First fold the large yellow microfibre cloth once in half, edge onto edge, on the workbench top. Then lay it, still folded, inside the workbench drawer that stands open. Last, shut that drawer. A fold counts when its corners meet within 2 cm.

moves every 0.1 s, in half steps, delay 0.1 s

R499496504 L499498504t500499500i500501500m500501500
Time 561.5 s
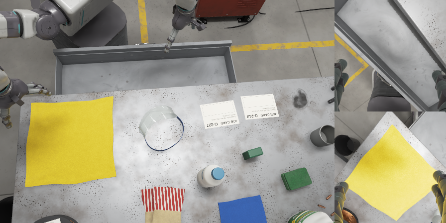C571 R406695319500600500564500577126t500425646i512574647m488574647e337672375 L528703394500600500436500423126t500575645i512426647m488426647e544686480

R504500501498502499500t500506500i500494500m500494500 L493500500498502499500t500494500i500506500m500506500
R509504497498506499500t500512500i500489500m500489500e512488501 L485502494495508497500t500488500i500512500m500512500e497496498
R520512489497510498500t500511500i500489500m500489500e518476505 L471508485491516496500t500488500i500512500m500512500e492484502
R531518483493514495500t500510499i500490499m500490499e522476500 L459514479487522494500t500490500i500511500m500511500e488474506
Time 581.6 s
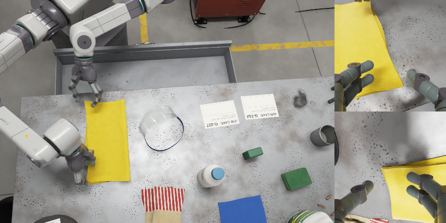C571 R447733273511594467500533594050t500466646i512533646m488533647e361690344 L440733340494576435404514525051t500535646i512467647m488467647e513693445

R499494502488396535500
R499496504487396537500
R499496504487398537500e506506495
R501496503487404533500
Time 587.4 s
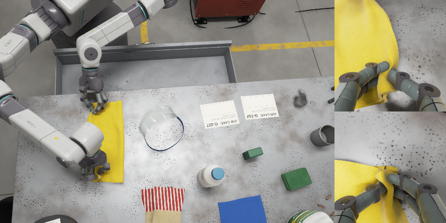C571 R452743273496594466401491489000t500488645i512504646m488508646e374686342 L445743336496576435404515523002t500505645i512491647m488481644e514697444

R520432516 L520432514
R524418521 L525420517499498502500e512472518
R524420521 L525422517e508468517
R522424518 L524422514
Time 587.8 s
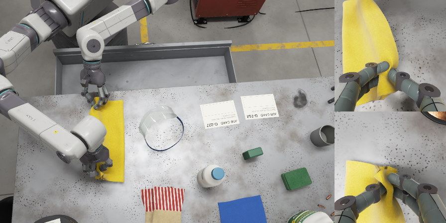C571 R457729276496594466401491489000t500488645i512504646m488507646e378680344 L449730338496576435404514523002t500505645i512491647m488481644e517691448

R521430515498500499500 L521430512
R516448511 L518448510
R510464510 L512464508
L505480506
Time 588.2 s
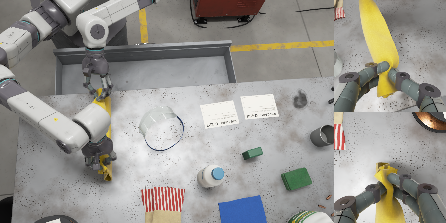C571 R461717278496594465401492489000t500488645i512504646m488507646e382675346 L453718340495576435404514523002t500505645i512491647m488481644e518688450

R499490504
R498496503
hold
hold
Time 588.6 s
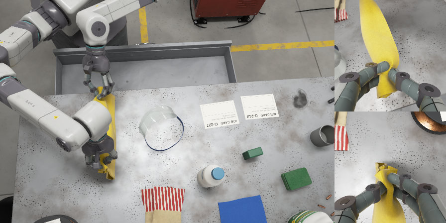C571 R461715279496594465401492489000t500488645i512504646m488507646e382674346 L454715340496576435404514523002t500505645i512491647m488481644e518687451

hold
R499498504
hold
R501498503
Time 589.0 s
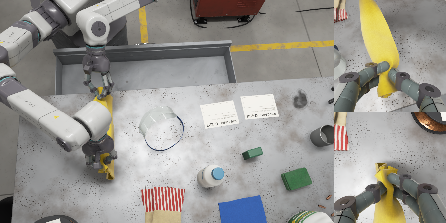C571 R461715279496594465401492489000t500488645i512504646m488507646e382674346 L454715340496576435404514523002t500505645i512491647m488481644e518687451

hold
hold
hold
hold
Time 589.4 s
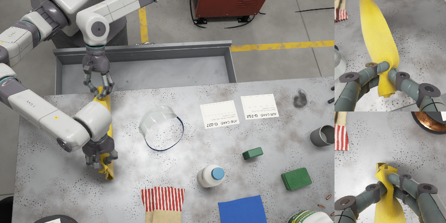C571 R462715279496594465401492489000t500488645i512504646m488507646e383674346 L454715340496576435404514523002t500505645i512491647m488481644e518687451

hold
hold
hold
hold
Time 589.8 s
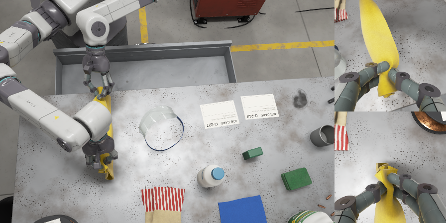C571 R462715279496594465401492489000t500488645i512504646m488507646e383674346 L454715340496576435404514523002t500505645i512491647m488481644e518687451

hold
hold
hold
hold
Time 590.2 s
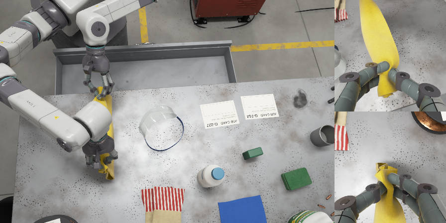C571 R462715279496594465401492489000t500488645i512504646m488507646e383674346 L454715340496576435404514523002t500505645i512491647m488481644e518687451

R498496506 L502496504
R496494512500506500500e508506496 L510496510500504500500
R494492520500512500500 L520494516500512500500
R493490534499520502500 L538490529500522500500e545514526
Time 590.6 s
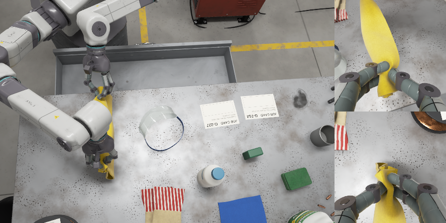C571 R461715280495594465401492492000t500488645i512504646m488507646e382675346 L455715341494576435404514525002t500505645i512491647m488481644e521688452

R493486546499528502500 L552486538500528500500e559518541
R490484554500534500500 L560484546500534500500e564528544
R486486556500536500500t500523488 L563488546502536501500e561538542
R486486556502536501500 L563488543502536501500i500524489e555540543
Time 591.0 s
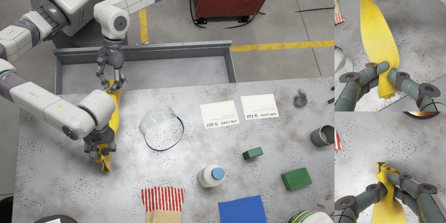C571 R460713288489593466401492510000t500489644i512504646m488506646e381672348 L465713347483576437410514542002t500505645i512491647m488482644e531691460

R485486557502536501500 L563488543500538500500e548538540
R484490562500536500500 L558492542500538500500
R485494567500536500500 L553494539500536500500
R483500574500536500500 L549500534501536498500
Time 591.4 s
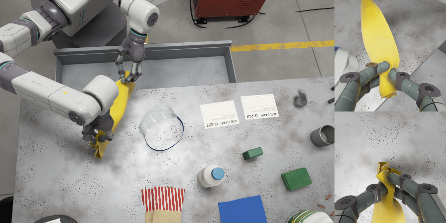C571 R456712300480594470407492536000t500490644i512504646m488506646e380669351 L478712356466576444425514565001t500505645i512491647m488482644e542699469

R482502575502536501500 L548502533501538498500
R481502577502538501500 L546502532500538500500
R483502578500538500500 L546502532500538500500
R483502578500538500500 L544502531500538500500
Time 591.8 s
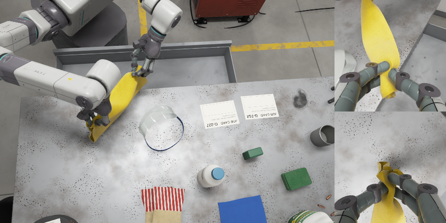C571 R453713316473593477420491559000t500490644i512504646m488506645e377667353 L488712363452576455445514583001t500505645i512491647m488483644e547706473

R482502580500538500500e499498502 L543504529502538501500
R484504579502536501500 L538506526500536500500
R489508580502536501500 L533508523500536500500m500510497
R493510585500538500500 L527510521501536498500e489506480
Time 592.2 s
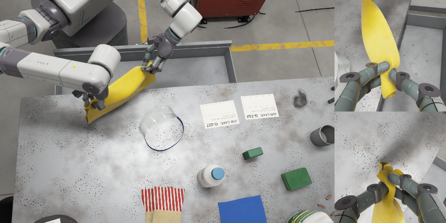C571 R449714335467593486442491581000t500491644i512504646m488506645e375665355 L498714369441576472473514595000t500505645i512491647m488484643e547711472

R493512588500538500500 L524512519501536498500e485502475
R492514586501538498500 L523514516500536500500e483504471
R491514586501538498500 L521514515500538500500e478504468
R492516586502536501500 L520516514500538500500e477502467
